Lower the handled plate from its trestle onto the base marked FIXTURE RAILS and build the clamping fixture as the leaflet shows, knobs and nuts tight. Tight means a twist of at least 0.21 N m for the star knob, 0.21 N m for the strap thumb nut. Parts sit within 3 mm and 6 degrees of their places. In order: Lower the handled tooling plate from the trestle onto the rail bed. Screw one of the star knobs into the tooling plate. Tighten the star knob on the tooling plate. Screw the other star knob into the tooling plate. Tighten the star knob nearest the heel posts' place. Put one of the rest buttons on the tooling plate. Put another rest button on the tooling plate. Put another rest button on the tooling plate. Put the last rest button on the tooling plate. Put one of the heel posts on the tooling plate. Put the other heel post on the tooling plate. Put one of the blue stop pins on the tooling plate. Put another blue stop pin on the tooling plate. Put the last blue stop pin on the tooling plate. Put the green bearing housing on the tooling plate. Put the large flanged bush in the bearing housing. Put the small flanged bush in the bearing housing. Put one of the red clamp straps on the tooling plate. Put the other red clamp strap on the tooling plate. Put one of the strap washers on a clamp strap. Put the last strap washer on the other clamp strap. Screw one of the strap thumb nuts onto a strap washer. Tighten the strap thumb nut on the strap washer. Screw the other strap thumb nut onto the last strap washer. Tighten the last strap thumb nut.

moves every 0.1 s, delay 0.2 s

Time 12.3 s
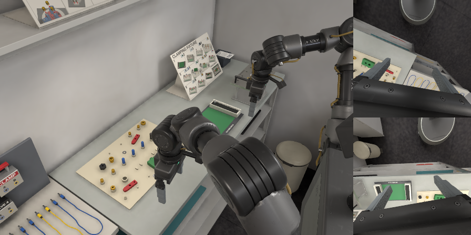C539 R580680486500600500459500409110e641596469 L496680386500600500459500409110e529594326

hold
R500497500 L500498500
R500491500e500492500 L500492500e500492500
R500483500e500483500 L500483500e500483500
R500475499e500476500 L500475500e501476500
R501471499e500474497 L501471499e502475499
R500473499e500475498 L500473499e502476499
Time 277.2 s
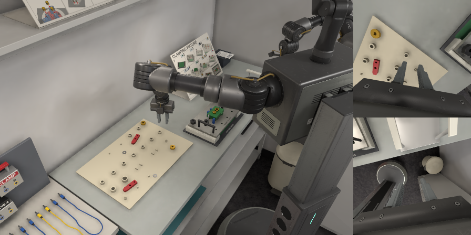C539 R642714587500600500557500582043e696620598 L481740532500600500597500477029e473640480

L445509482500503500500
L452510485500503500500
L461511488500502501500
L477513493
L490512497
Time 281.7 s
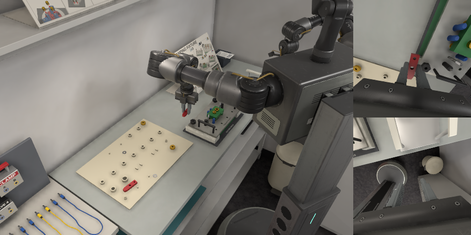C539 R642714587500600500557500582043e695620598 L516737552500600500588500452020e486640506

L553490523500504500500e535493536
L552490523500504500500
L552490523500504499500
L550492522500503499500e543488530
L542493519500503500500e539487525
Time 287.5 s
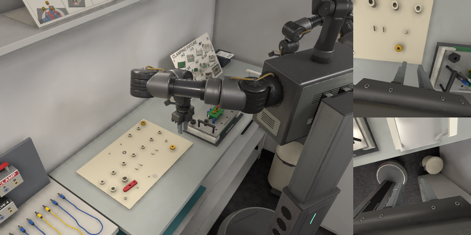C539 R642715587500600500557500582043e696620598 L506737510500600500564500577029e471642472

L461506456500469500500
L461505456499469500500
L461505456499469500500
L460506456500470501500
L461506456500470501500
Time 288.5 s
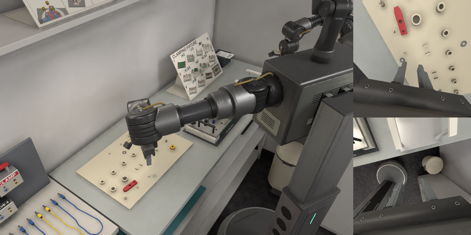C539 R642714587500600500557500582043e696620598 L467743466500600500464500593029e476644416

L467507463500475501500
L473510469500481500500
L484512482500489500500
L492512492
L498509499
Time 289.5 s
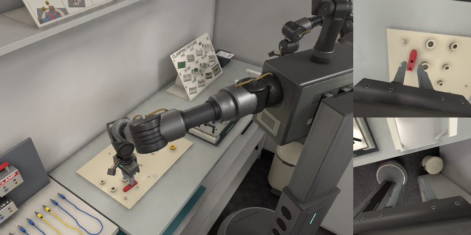C539 R642714587500600500557500582043e696620598 L449750447500600500427500569029e480645407

L500510500
L501519500
L501524500
L500520501
L500513500
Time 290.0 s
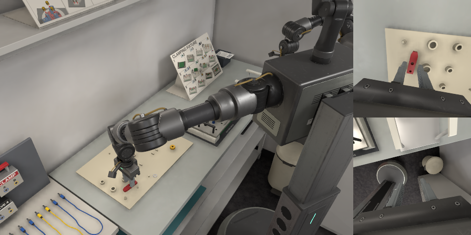C539 R642714587500600500557500582043e696620598 L450754447500600500428500569029e479645409

L500506500
hold
hold
hold
L500499500500500500471
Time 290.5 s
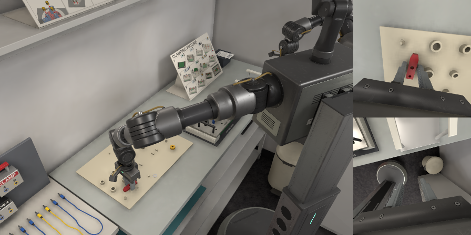C539 R642714587500600500557500582043e696620598 L450759447500600500427500569029e477646413

hold
hold
L500500500
hold
hold
hold
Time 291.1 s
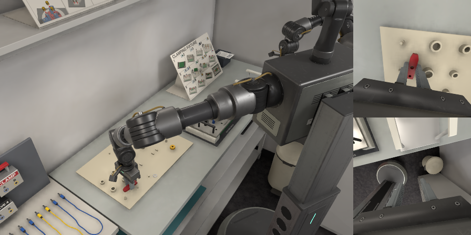C539 R642714587500600500557500582043e696620598 L450759447500600500427500569020e477646413

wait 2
L500492500
L501484501500501500500
L506477506500505500500
L514476513500512500500
L524479525500522500500
L532484534500530500500
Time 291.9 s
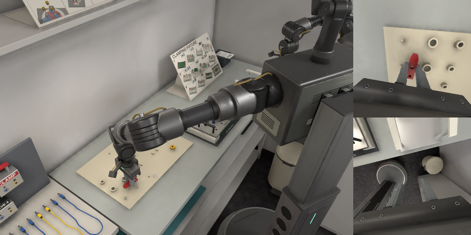C539 R642714587500600500557500582043e696620598 L451753448500600500430500572020e479645410

L537489539499535500500
L539490541500536500500
L539491542500536499500
L540491542500537499500
L540491542500537500500
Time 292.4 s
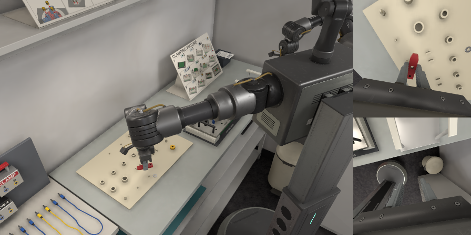C539 R642715587500600500557500582043e696620598 L467746466499600500477500597020e477645413

L540491541500536500500
L540491542500537499500
L539491541500537499500e490498552
L539490542500537500500e492498556
L539490542500536500500e496498561
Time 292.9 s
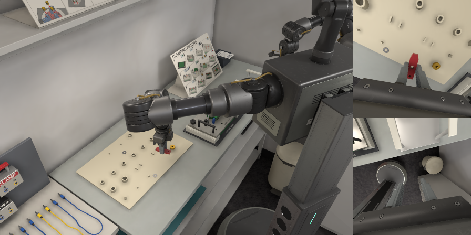C539 R642714587500600500557500582043e696620598 L487742486500600500540500592020e471646432

L541491541500536500500
L540491542500536499500
L540491541500536499500e508491565
L540491542500537500500e513488568
L539490542500537500500e518488566
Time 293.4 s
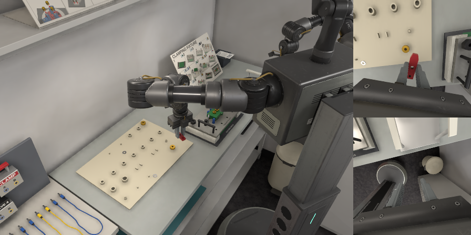C539 R642715587500600500557500582043e695620598 L507737507500600500586500550020e470645462

L540491541500536500500e523488563
L540490541500536499500e528482561
L539491540500536500500e529483556
L538491540500536500500e533488552
L537492539501534500500
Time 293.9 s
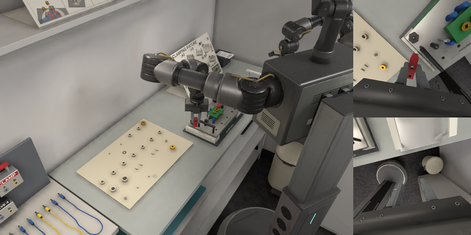C539 R642714587500600500557500582043e696620598 L526733527500600500599500489020e479639495

L532494533501528499500
L524497525500521499500
L514503514500511500500
L506508507
L501507502
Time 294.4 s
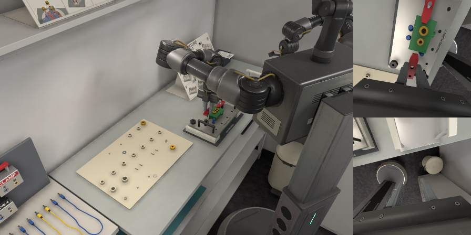C539 R642715587500600500557500582043e695620598 L542730544500600499583500444020e494635515

L500503500
hold
hold
L500500500
hold
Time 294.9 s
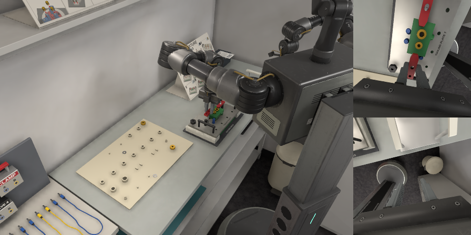C539 R642714587500600500557500582043e696620598 L543732545500600500582500443020e496637517

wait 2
L500503499500501500500
L500507499
L500510499
L500509500
L500505500
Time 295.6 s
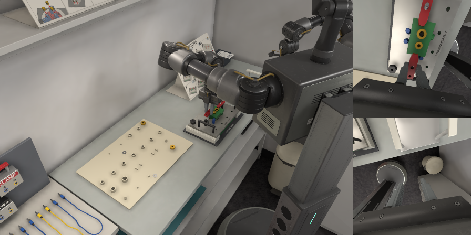C539 R642714587500600500557500582043e696620598 L543734544500600500582500442020e496638517

hold
hold
L500503500
L500506500
L500508500
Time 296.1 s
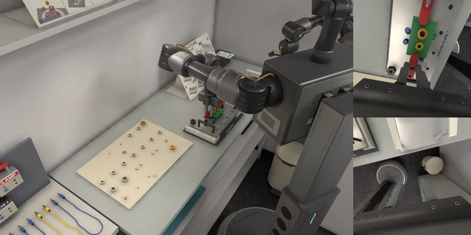C539 R642714587500600500557500582043e696620598 L543736544500600500582500442020e496640518

L500507500
L500504500
hold
hold
L500502499
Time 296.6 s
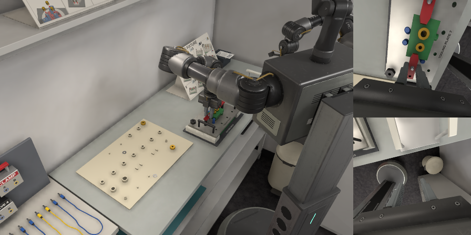C539 R642714587500600500557500582043e696620598 L543740545500600500582500442020e496643518

L500505500500500500514
L500504500500500500508
hold
hold
hold
hold
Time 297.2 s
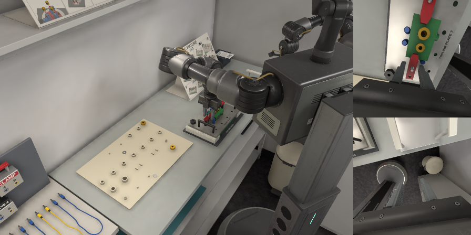C539 R642714587500600500557500582043e696620598 L543741545500600500582500442034e496643518

hold
hold
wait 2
L500492499
L498484497500500500504
L491480489
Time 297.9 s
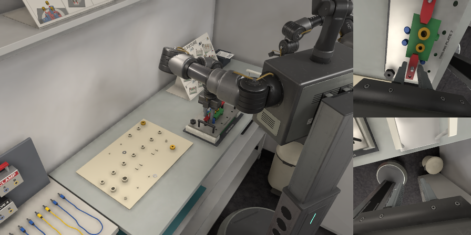C539 R642714587500600500557500582043e696620598 L543741545500600500582500442028e496644518

L483483479
L474491467e474489469
L468498460500500500497
L464503455
L464505454
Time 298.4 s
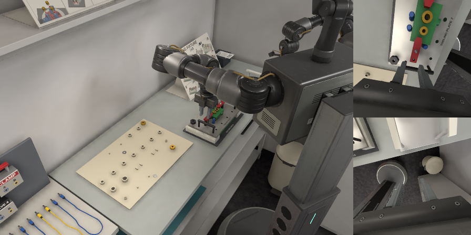C539 R642714587500600500557500582043e696620598 L535734535500600500582501442032e490638511

L464507455
L463508454
L464509454
L464509454e483504435
L464510455
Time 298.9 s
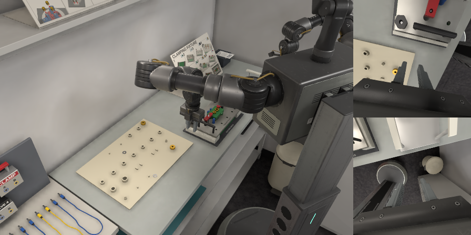C539 R642715587500600500557500582043e696620598 L517737513500600500582500442029e475640484

L464509456
L464509455
L463509455
L464509455
L464509455
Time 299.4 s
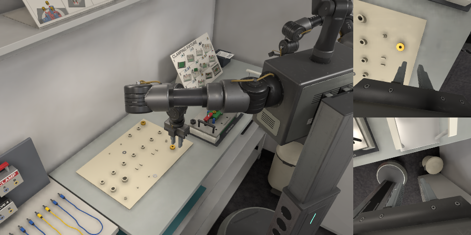C539 R642714587500600500557500582043e696620598 L499741490500600500581500442029e469643450

L465510455
L466510457
L470510462
L475511470
L485513482
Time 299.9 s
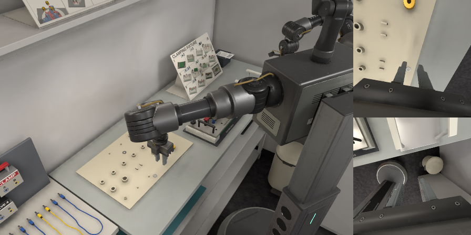C539 R642714587500600500557500582043e696620598 L482746469500600500582500442029e475645419

L493513492
L498509499
L500504500
hold
hold
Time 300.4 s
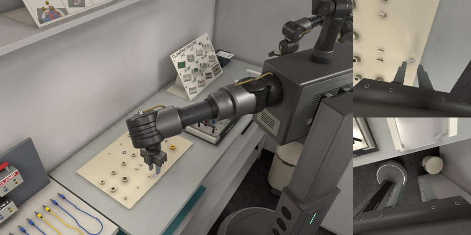C539 R642715587500600500557500582043e696620598 L476752462500600500581500442029e477645413

hold
hold
hold
L500508500
L500516500
L500521500
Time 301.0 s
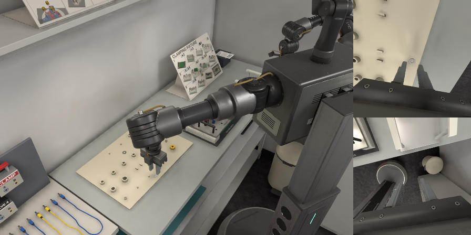C539 R642714587500600500557500582043e696620598 L476752462500600500582500442029e477645413

L500518501
L500512500500499500500
hold
hold
L500501500
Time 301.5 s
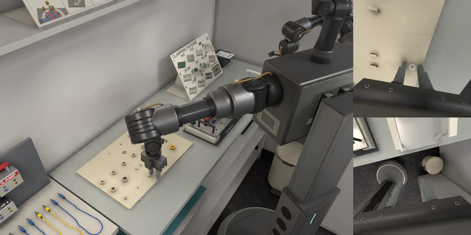C539 R642714587500600500557500582043e696620598 L476760462500600500582500442029e475646418

hold
L500501500500500500472
hold
hold
hold
hold
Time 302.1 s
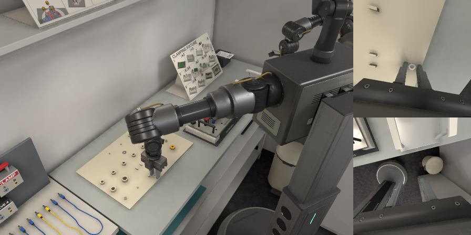C539 R642714587500600500557500582043e696620598 L476760462500600500582500443020e475646418

hold
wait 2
L500493500
L501484502
L506476508
L514474517
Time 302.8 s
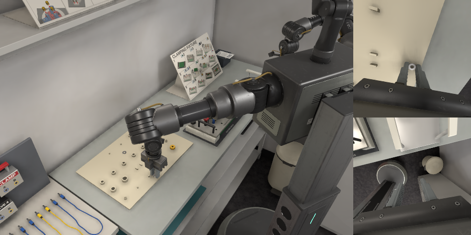C539 R642715587500600500557500582043e696620598 L476758462500600500582500443019e475646418

L524477529
L531482539
L535487545
L537488547
L538489546
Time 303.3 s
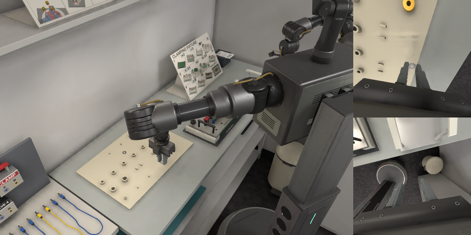C539 R642714587500600500557500582043e696620598 L486747475500600500582501443019e474645422

L538488546
L537488545
L537488546
L538488547e508495573
L538488547e512492571
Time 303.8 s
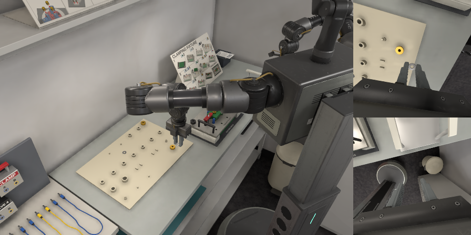C539 R642714587500600500557500582043e695620598 L505741497500600500582500443019e469646453

L537488546e517493567
L538489546500500499500e522487566
L538488546e528481565
L537488547
L537488545
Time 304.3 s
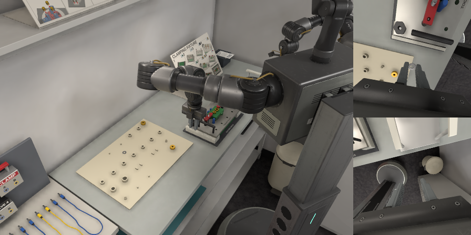C539 R642715587500600500557500582043e695620598 L523736520500600500582500443019e476643487

L536490543
L530492537
L523496529
L514502517
L507507508
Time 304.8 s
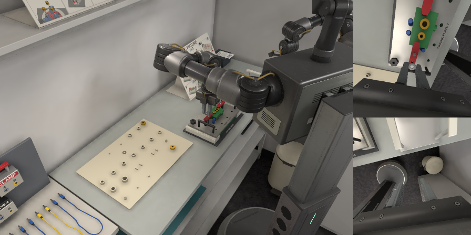C539 R642715587500600500557500582043e695620598 L540731541500600500582500443019e491637512

L501507502
hold
L500501500
hold
hold
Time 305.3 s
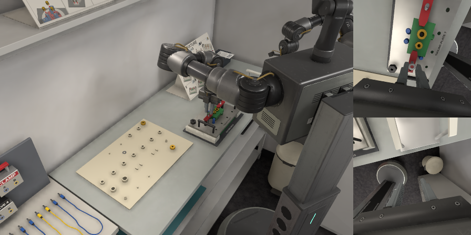C539 R642714587500600500557500582043e695620598 L543733545500600500582500443019e495639517

hold
hold
L499504500
L499508500
L499510500
L500508500
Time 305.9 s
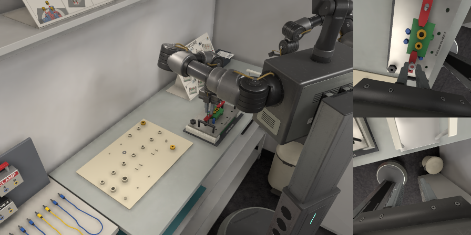C539 R642714587500600500557500582043e695620598 L543734545500600500582500443019e495640517

L500505500
hold
hold
hold
L500503499
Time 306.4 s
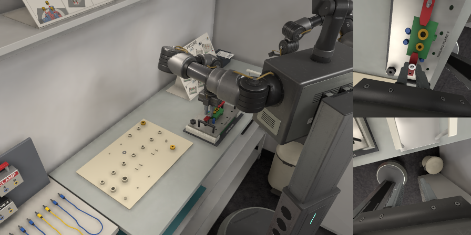C539 R642714587500600500557500582043e695620598 L543737545500600500582500443019e495642517

L500506499500500500515
L500505500500500500508
hold
L500500500
hold
hold
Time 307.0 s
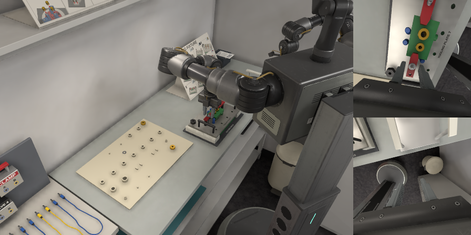C539 R642714587500600500557500582043e695620598 L543739545500600500582500443033e495643517

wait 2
L499492500e500491501
L497486499500500500505
L489485495500499500500
L477490489500498500500
L463496483500496500500
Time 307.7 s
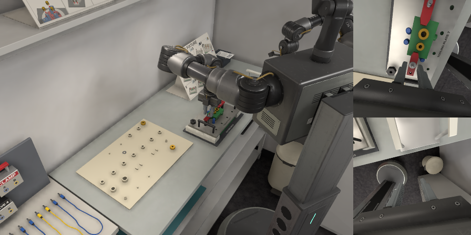C539 R642715587500600500557500582043e695620598 L542736545500600500582500443027e495641517

L453500479500495500497
L448503477500495500500
L447504477500495500500
L448506477500495501500e477500455
L448507477500495501500e480498456
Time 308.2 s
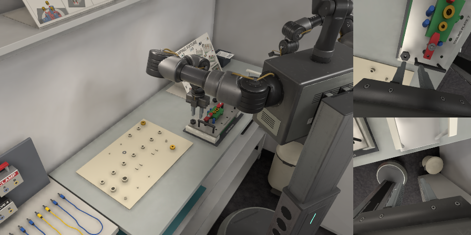C539 R642714587500600500557500582043e696620598 L524734537500600500585500448031e483639501

L448508478500495500500e483501456
L447508477500495500500
L447509476500495500500
L447507477500495500500
L448508477500495500500
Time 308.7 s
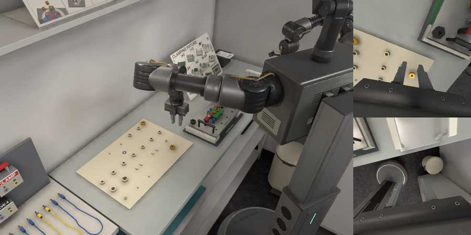C539 R642715587500600500557500582043e696620598 L498738525500600500590500456029e473640478

L447508477500495501500
L448508477500495501500
L448508478500495501500e497501481
L447508477500495500500
L447508477500495501500
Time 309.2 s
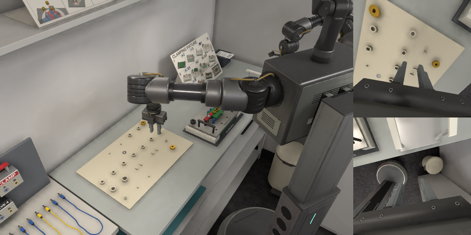C539 R642714587500600500557500582043e696620598 L472742514500600500593500463029e469642461

L448508477500495501500
L450508479500496501500
L456510481500496500500
L465511485500497500500
L480513491
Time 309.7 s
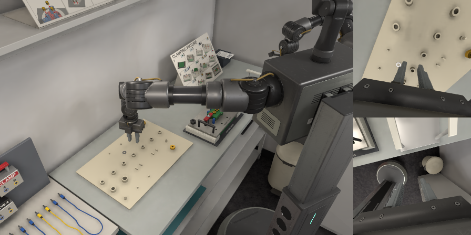C539 R642714587500600500557500582043e696620598 L446746503500600500596500471029e469644456

L491512496
L498509499500500501500
hold
hold
hold
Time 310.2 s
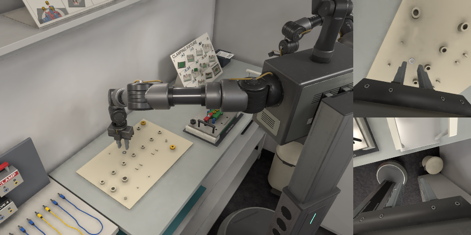C539 R642714587500600500557500582043e696620598 L436751499500600500596500474029e470648459

L500500500
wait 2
L500508500
L500516500
L500521500
L500519501
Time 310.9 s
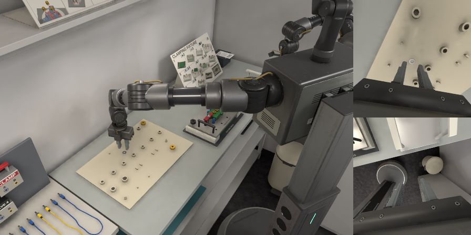C539 R642714587500600500557500582043e695620598 L436753499500600500596500474029e470648460

L500512501
hold
L500501500
hold
hold
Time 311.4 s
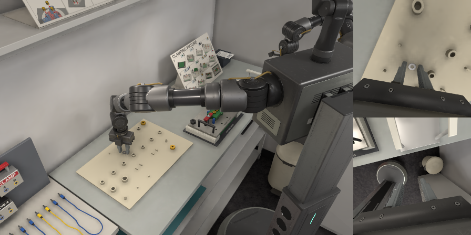C539 R642714587500600500557500582043e695620598 L436760499500600500597500474029e470653462

L500501500500500500471
hold
hold
hold
hold
hold
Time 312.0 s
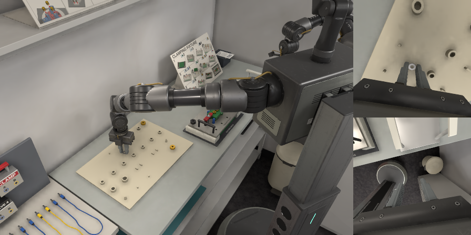C539 R642714587500600500557500582043e695620598 L436760499500600500596500474019e470653463

L500492500
L502484501
L509476505
L520475511
L534479520e499485496
L545484526e499488503
L551489529e500492509
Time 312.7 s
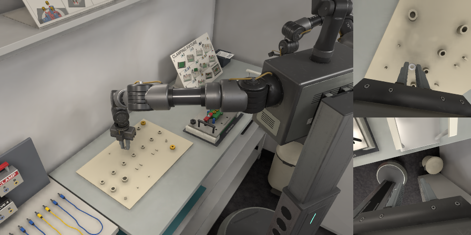C539 R642714587500600500557500582043e695620598 L439752501500600500596500474019e469648459

L552490530e501494514
L552491530
L553492531
L552491531
L552492530
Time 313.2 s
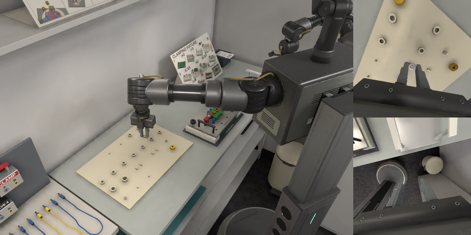C539 R642714587500600500557500582043e696620598 L463746515499600500596501474019e470644463

L553491531
Re501500500 L553492530e511496540
L552491530
L552491530
L553491531
